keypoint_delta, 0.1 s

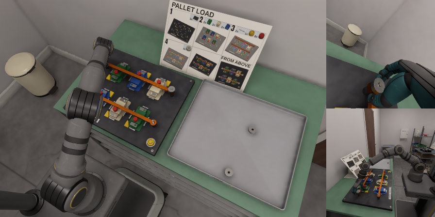R -332 793 645, 0 100 0, -53 0 85, 35, tips 13 17 104, 20 63 106, 6 66 105. Base. Camera 869, -6 90 44, 100 7 0

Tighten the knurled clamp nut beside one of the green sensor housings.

R498501503495499507504499492t501508499i500496499m500496499
